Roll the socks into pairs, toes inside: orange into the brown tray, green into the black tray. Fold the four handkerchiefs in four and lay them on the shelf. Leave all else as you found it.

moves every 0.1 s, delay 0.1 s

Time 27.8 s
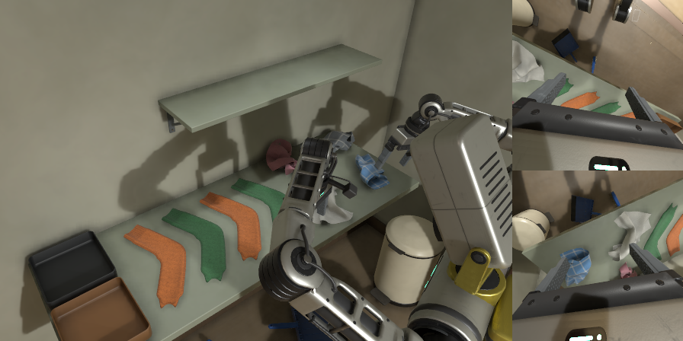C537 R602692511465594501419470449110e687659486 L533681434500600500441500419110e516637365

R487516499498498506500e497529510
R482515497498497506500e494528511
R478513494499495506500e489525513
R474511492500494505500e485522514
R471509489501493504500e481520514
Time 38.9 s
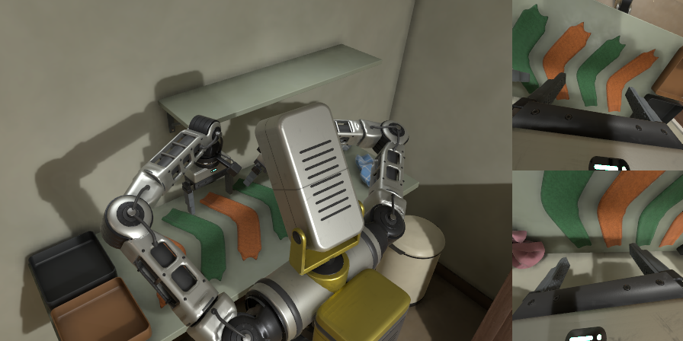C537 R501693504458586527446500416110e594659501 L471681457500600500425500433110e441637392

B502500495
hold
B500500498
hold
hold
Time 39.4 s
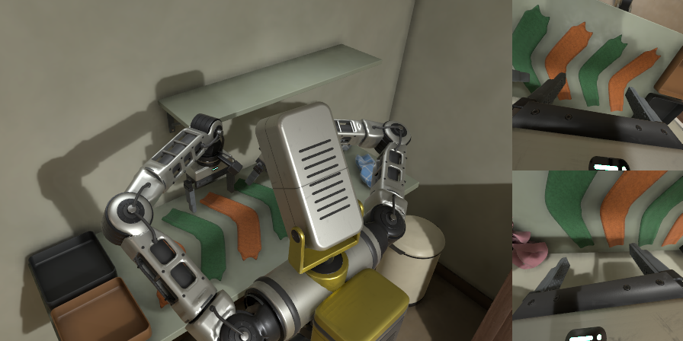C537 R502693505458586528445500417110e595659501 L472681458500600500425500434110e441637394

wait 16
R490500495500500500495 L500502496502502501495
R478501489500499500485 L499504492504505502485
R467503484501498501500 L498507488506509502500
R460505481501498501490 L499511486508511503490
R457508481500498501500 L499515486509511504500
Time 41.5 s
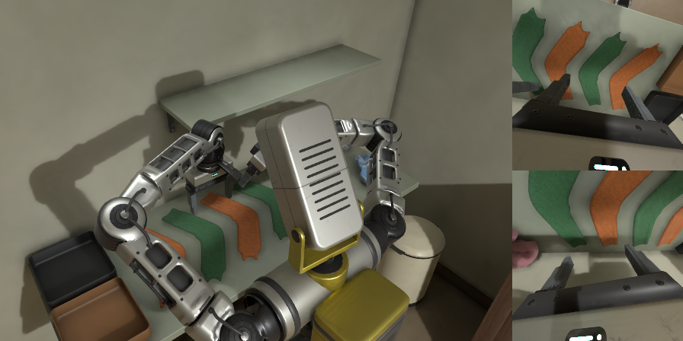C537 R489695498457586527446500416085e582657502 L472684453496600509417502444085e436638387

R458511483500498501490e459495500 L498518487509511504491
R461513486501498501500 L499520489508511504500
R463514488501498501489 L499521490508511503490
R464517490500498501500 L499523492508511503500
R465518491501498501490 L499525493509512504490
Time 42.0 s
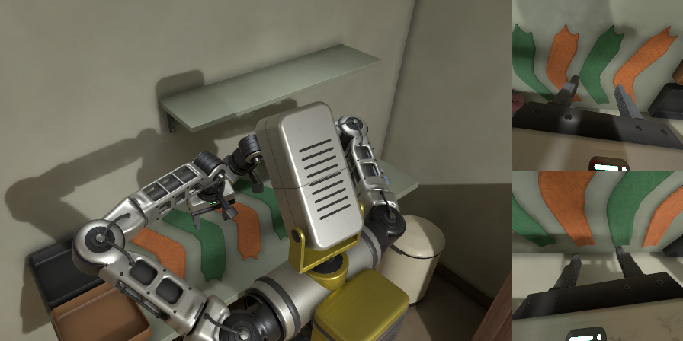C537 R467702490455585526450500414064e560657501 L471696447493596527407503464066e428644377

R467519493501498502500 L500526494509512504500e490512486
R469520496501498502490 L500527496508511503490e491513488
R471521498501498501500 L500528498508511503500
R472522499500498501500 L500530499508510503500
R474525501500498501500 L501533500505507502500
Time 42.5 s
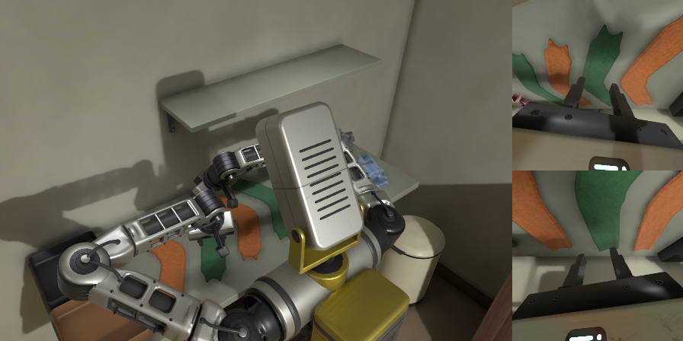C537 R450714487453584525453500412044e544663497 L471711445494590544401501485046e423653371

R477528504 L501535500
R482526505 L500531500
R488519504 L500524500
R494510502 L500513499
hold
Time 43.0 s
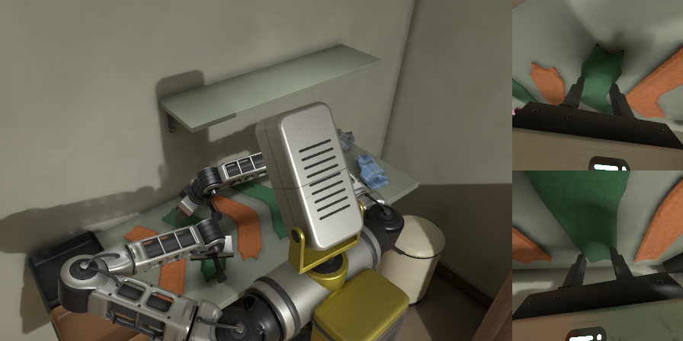C537 R441726489452584525454500411044e537670494 L471726445495589545401500488046e421661374

L500500500
hold
hold
R500501500 L500501500
hold
R500502500 L500502500
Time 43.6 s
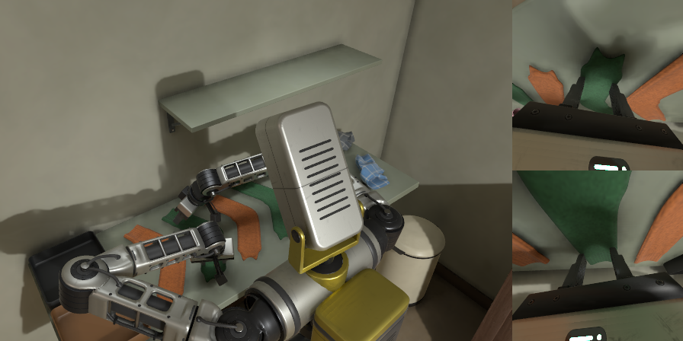C537 R441726489452584525454500411044e537670494 L471726445495589545401500487046e421661374

hold
R500502500 L500501500
L500501500
R500502500 L500502500
hold
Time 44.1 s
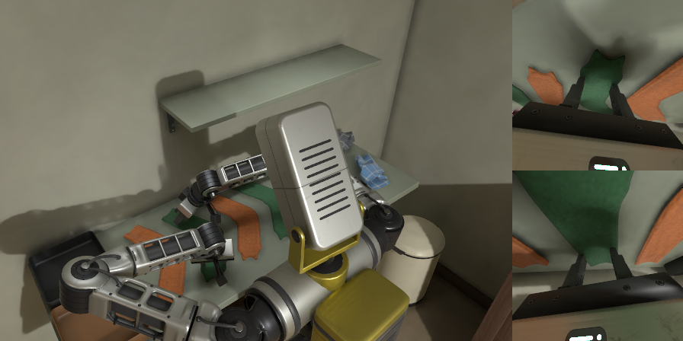C537 R441726489452584525454500411044e537671494 L471727445495589545401500487046e421661374

R500501500 L500501500
R500501500 L500501500
R500502500 L500501500
L500501500
hold
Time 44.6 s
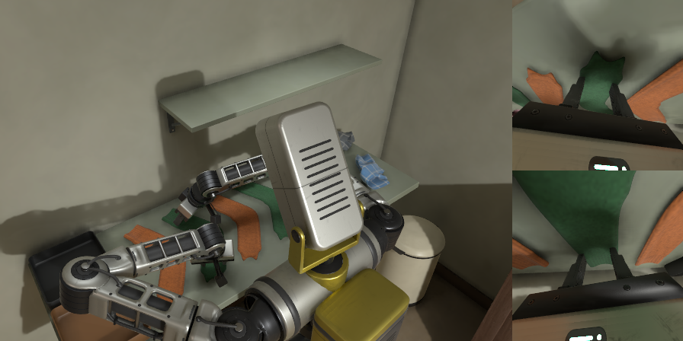C537 R441727489452584525454500411044e537671494 L471727445495589545401500487046e421662375

hold
hold
R500501500 L500501500
R500502500
L500501500
L500502500
R500503500
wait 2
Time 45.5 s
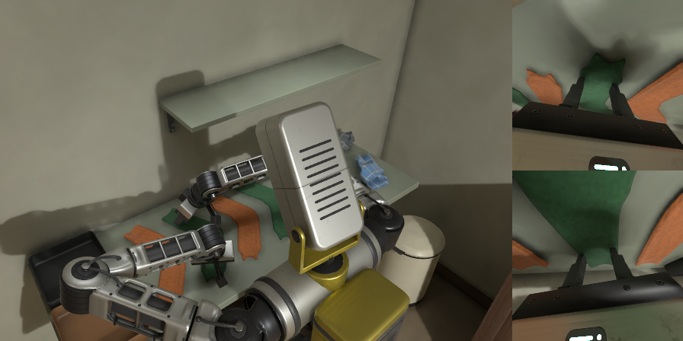C537 R441727489451584525454500411044e537671494 L471728445494589545401500487046e421662375

L500502500500500500500
R500503500500500500494 L500502500500500500494
hold
hold
hold
R500503500499500499494 L499502500500500500494
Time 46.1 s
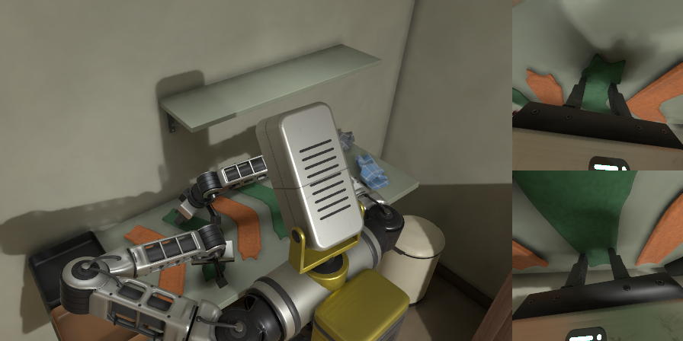C537 R441727489451583526454500411038e537671494 L471728445494589545401500488040e421662375

hold
hold
hold
R500503500500500500495 L500503500499500500494
L500502500
hold
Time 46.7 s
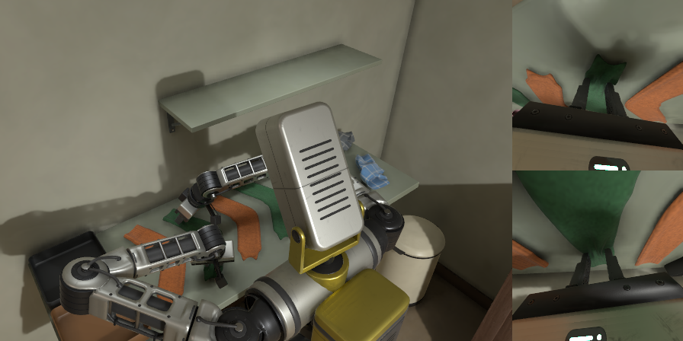C537 R441727489451584525454500411028e537671494 L471728445494589545401500488028e421662375

hold
R500503500500500499494 L500502500500500500494
hold
hold
L499503500
R500503500499500500494 L499503500500500500494
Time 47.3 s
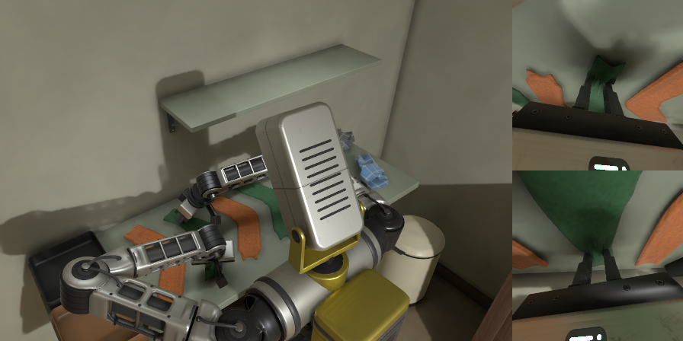C537 R441727489452584526454500411022e536671494 L471728445494589545401500488023e421662375

hold
hold
hold
R501503500500500499495 L500502500499499499494
hold
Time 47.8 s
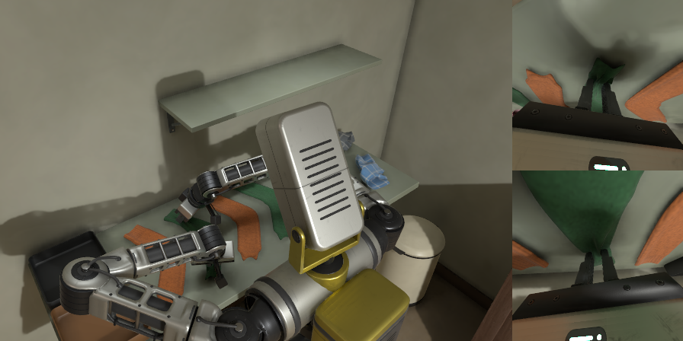C537 R441727489451584525454500411011e537671494 L471728445494589546401500487011e421662374

R500504500
L500503500
R500504500500500500497 L500503500500500500497
R500504500500500500497 L500503499499500500504
R500504501500500499497
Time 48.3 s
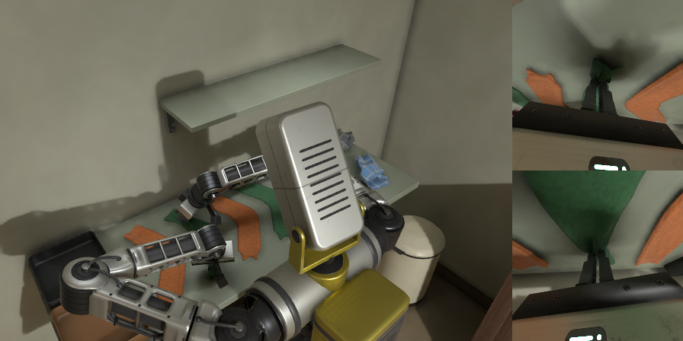C537 R441727489451583526454500411004e537671494 L471728445494589545401500487006e421662375

L500503500499500500490
hold
hold
R500503500
R500503500499500500490
hold
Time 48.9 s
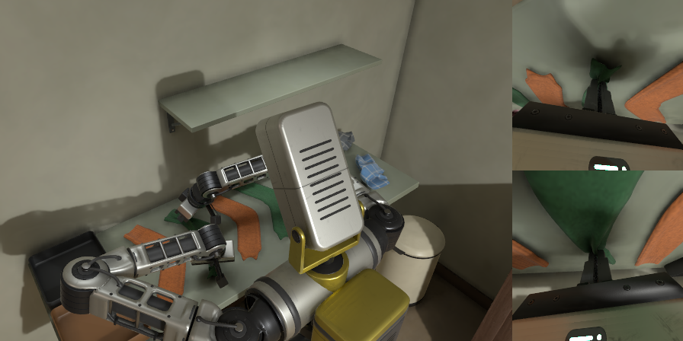C537 R441727489451584525454500411003e537671494 L471728445494589545401500487004e421662375

hold
R501495501 L500496500
R501487501 L500487500
R501477501 L500477501
R503471503 L502471502
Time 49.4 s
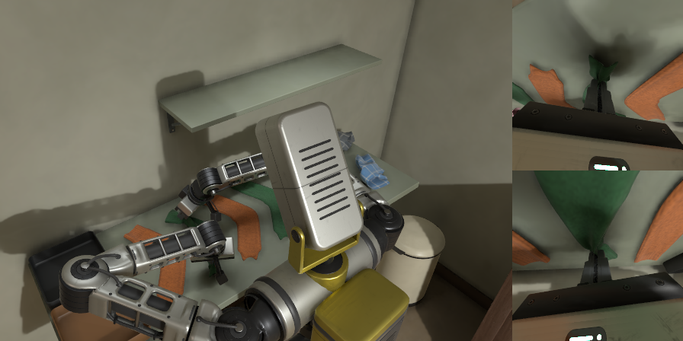C537 R442722489452584525454500411003e538668495 L471722445494589545401500487004e421659374

R508472507 L508472506
R513476510 L513476510
R514482511 L514482511
R512488509 L513488509
R507494506 L508494506501501500500
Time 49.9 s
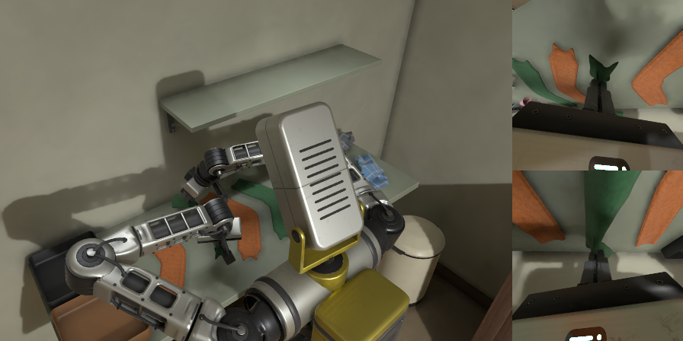C537 R448710494451584525454499411003e545663497 L477710450494589545401500487004e425652380

hold
hold
hold
hold
hold
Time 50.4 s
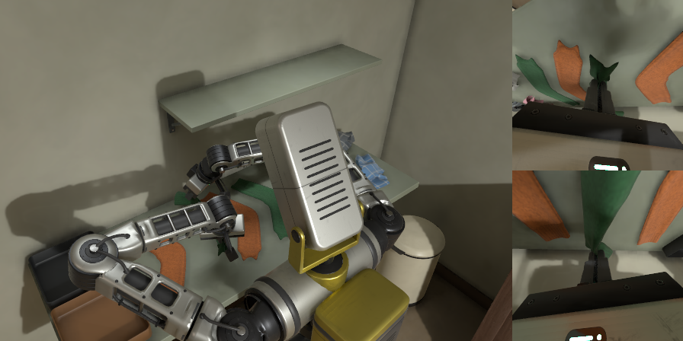C537 R448710495452584525454500411003e545663497 L478710450494589545401500488004e426652380

R505498504 L505498503
R511495508 L511495508e509491513
R517492513 L517492513
R521492517 L521492517
R523495519 L524495518
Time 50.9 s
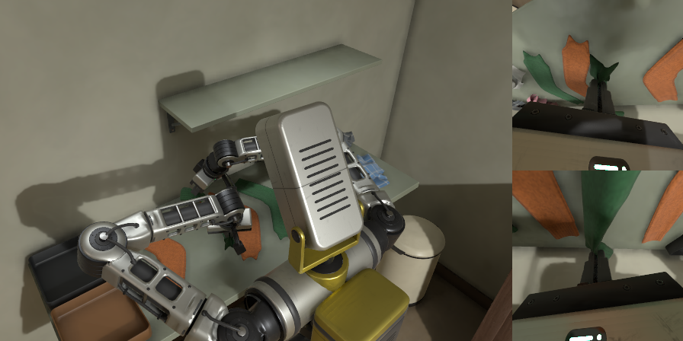C537 R456706501451584525454499411003e553662500 L486707457494589545401500488004e430648388

R524498518 L525498518500500500500
R525499518 L524499519
R525500519 L524500519
R524500519 L525500519
R524501519 L525500519
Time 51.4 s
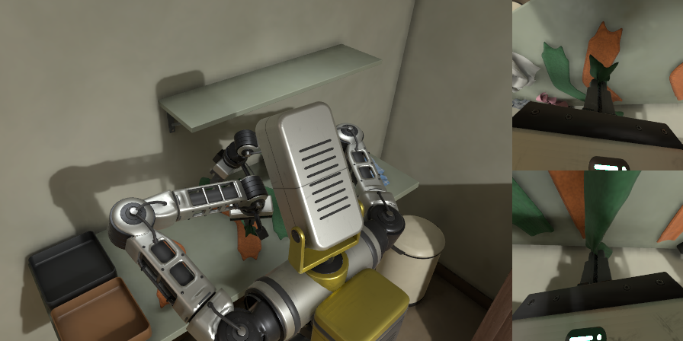C537 R470706512451584525454499411003e567663504 L500706468494589545401500487004e441647403

R525501519 L525500519
R525500519 L525500519
R525500519 L525500518
R525500519 L524500518
R524500519e522500498 L524500519
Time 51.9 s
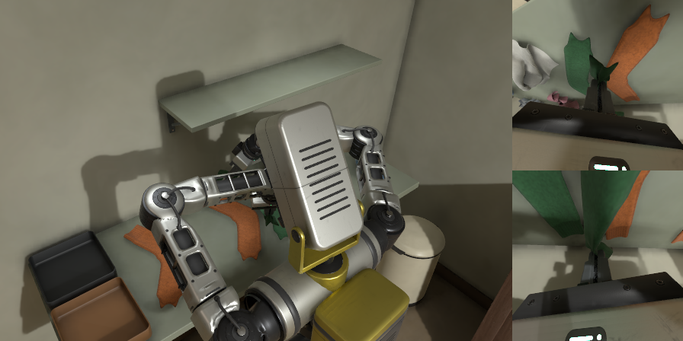C537 R482706522451584525454499411003e581666505 L512707477494589545401500487004e454647415

R524500519 L525500519
R525500520 L525500519
R526502520 L525501519
R527504521 L527504520
R526508520 L526507520
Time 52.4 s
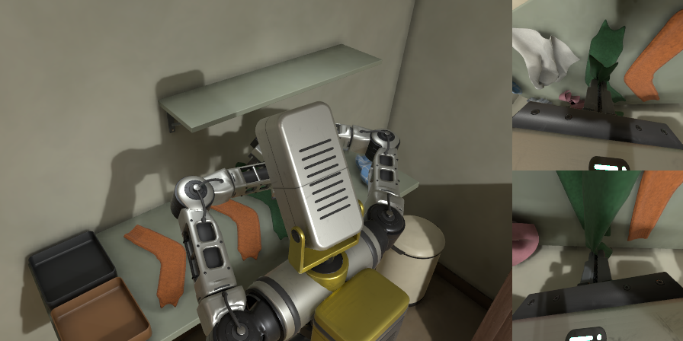C537 R497707533451584525454499411003e593668503 L526707488494589545401500487004e470650424

R516513512 L517512513
R504517503 L505517504
R494522496501501499500 L493522495
R487526491 L487526490
R484526488 L484526488
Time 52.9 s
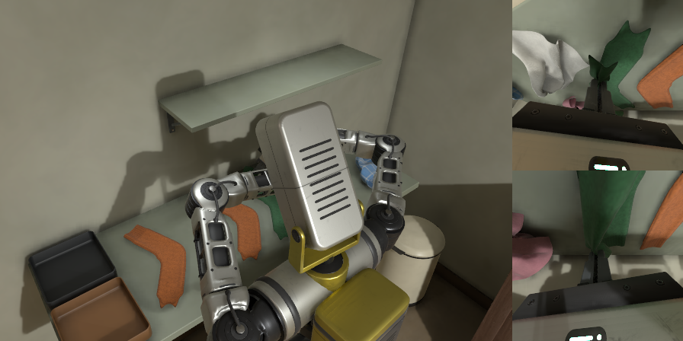C537 R497719533452584526453500412003e594672503 L527719489494589545401500488004e471655426

R485524488 L484524488e487503497
R488519490 L487519491
R492513493 L492513493
R496507497 L496507496
hold
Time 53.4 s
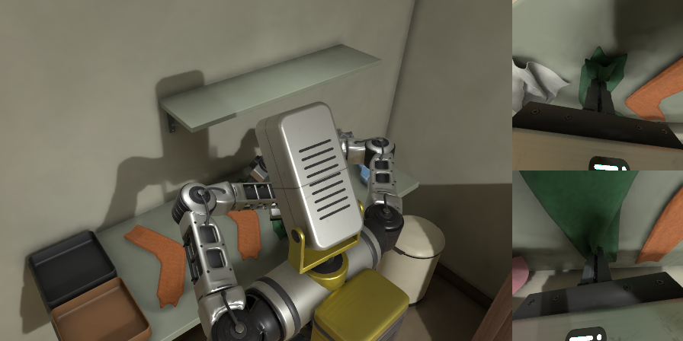C537 R492726530452584526453500412003e590675504 L522727485494589545401500488004e466656425

hold
R500501500
R500501500500499500510 L500500500500500500510
R500501500500499500509 L500500500500500500508
hold
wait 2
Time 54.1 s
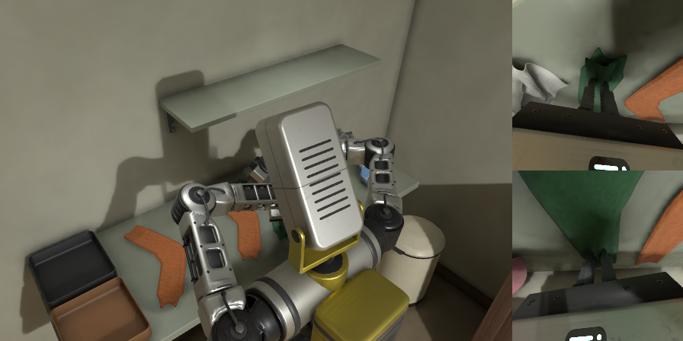C537 R492727530452584525454500411012e590675504 L522727485494589545401500488012e466656424

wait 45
R500500500500500500512 L500500500500500500512
Re499497500
hold
hold
hold
hold
hold
hold
hold
hold
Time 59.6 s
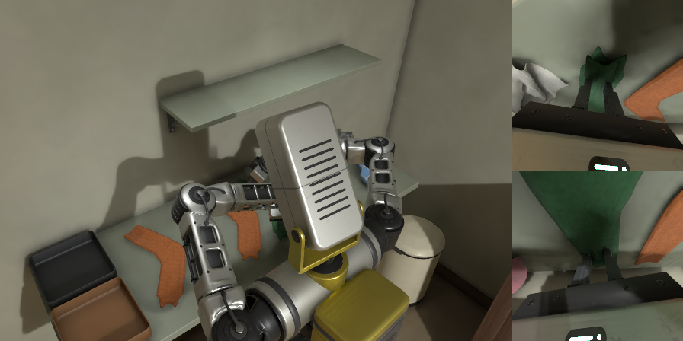C537 R492727530452584525454500411024e590674504 L522727485494589545401500488024e466656424

hold
hold
hold
hold
hold
hold
hold
hold
hold
hold
hold
hold
hold
hold
hold
hold
hold
hold
hold
hold
hold
hold
hold
hold
hold
hold
hold
hold
hold
hold
hold
hold
hold
hold
hold
hold
hold
hold
hold
hold
R500500500500500500512 L500501500500500500512
hold
L500500500
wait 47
R500500500500500500512 L500500500500500500512
hold
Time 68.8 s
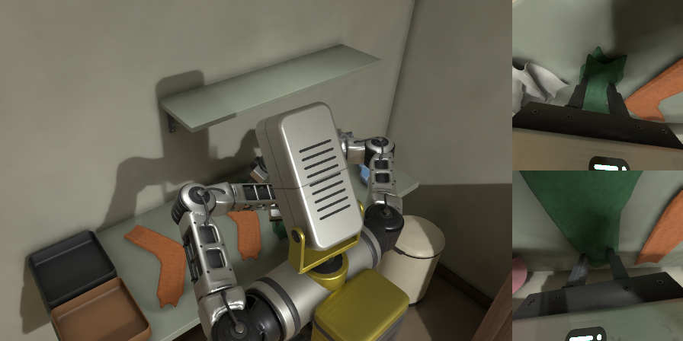C537 R492727530452584525454500411041e590674504 L522727485494589545401500488037e466656424

hold
hold
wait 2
R499489500 L500490500
R498478499 L499479499
R496473496 L495472496
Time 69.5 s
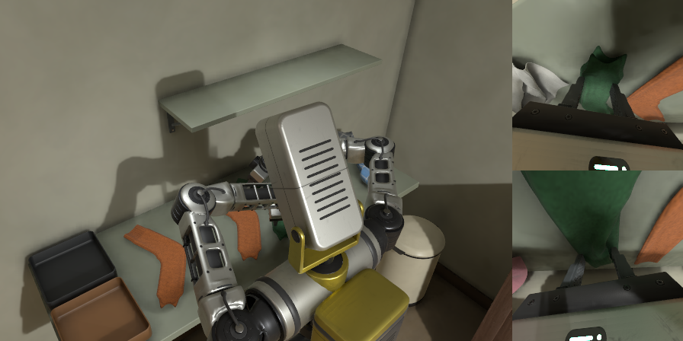C537 R492722529452584525454500411048e590672504 L522722485494589545401500487048e465654424

R491474493500500500497 L491472493
R482478487 L482475487
R473484480 L474480480
R466488474e468489502 L466485475
R463492472e464487500 L463489472
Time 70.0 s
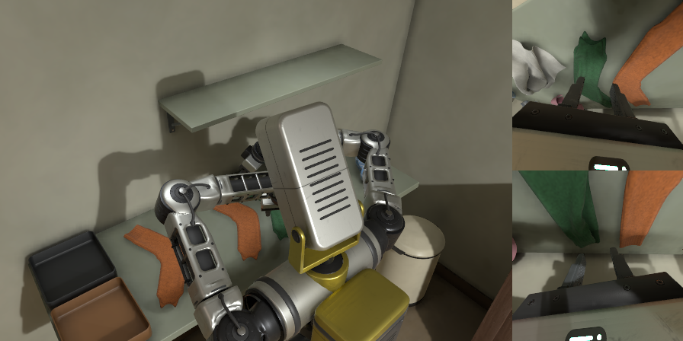C537 R481711520452584525454500411045e579667505 L510710476494589546401500488048e453647414

R463495472e463492499 L463493472
R464498473e464495497 L465498473
R466500474 L466500474
R467500475 L466500474
R467499474 L466500475
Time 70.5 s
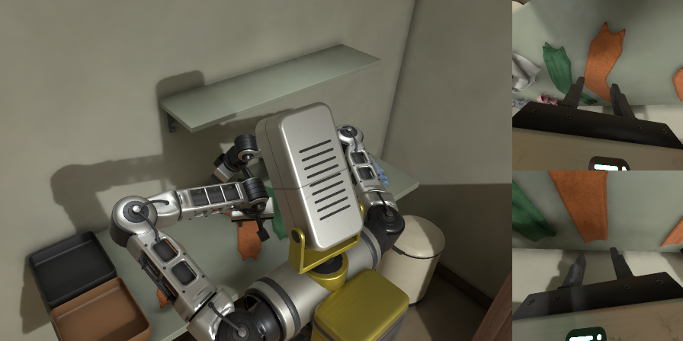C537 R461710505452584526454500411045e559664502 L491708460495589546401500488048e435647395

R467500474 L467501475
R466500474 L467501474e479505460
R467500475 L467501475e482505458
R474500480 L473500480
R482500486 L481500486
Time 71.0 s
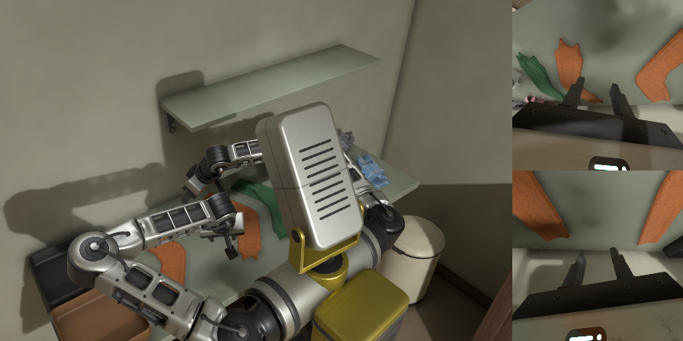C537 R444710491452584525454501411045e540663495 L473708447495589546401500488048e424650373

R490500493 L491500493
L497500498
hold
L500500500
R499500499500500500497 L499500499500500500497
